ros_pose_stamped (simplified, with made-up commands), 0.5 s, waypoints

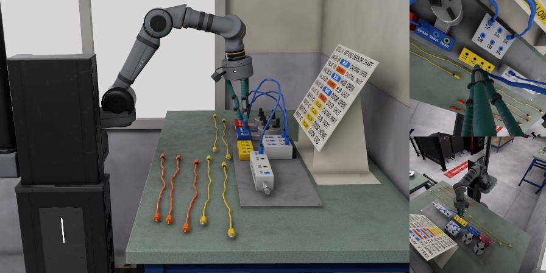R 144 -562 1001, 4 -14 -99, -27 -95 13, 18. Base. Camera -1540 -414 1444, 96 -1 -29, -1 -100 -1
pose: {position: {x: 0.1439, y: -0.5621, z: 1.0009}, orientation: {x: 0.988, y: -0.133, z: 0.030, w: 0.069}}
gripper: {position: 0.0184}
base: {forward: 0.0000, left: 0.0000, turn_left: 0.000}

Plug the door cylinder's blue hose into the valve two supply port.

pose: {position: {x: 0.1358, y: -0.6542, z: 0.9846}, orientation: {x: 0.976, y: -0.015, z: -0.022, w: 0.218}}
gripper: {position: 0.0000}
base: {forward: 0.0001, left: 0.0000, turn_left: 0.000}
